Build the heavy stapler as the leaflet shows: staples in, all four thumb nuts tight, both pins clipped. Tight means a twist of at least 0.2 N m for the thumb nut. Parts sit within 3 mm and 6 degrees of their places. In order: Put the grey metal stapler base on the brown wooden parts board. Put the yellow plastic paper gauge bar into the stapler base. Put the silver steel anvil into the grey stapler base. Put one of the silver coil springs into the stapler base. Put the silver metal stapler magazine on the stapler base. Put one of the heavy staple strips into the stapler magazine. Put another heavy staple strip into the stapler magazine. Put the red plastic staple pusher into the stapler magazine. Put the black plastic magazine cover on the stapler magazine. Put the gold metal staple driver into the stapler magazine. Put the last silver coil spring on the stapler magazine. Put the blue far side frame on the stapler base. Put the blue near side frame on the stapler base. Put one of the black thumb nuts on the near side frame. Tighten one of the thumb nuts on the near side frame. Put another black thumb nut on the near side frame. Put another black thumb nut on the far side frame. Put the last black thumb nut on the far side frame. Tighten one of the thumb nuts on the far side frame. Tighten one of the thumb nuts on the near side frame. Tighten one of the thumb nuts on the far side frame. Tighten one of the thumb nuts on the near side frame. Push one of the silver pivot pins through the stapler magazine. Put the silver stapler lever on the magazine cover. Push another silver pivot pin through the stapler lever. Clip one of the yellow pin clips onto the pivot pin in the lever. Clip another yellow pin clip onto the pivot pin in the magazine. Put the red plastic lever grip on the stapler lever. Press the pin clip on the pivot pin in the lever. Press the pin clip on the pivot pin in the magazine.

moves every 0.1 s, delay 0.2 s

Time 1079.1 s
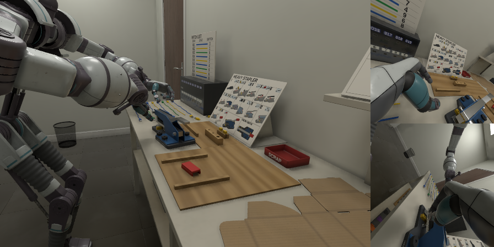C517 R464570508541579545456474586000t522550653i525564654m509556579e409500365 L476563577526552418405500470034t521480653i521405654m509445593e358503689

R524511469495498495500 L505517507496499498500
R523511470495498495500 L503509505498499499500
R522511470495498495500 L501504501
R522510472495498495500
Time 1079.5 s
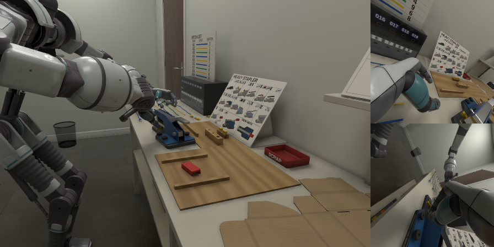C517 R473574494545579542452482586000t522550653i525564654m509556579e405498362 L480572581527545415405500470034t521480653i521405654m509445593e355513686

R521509476496499496500
R518508485497499497500
R513504494
R510502501e508499503
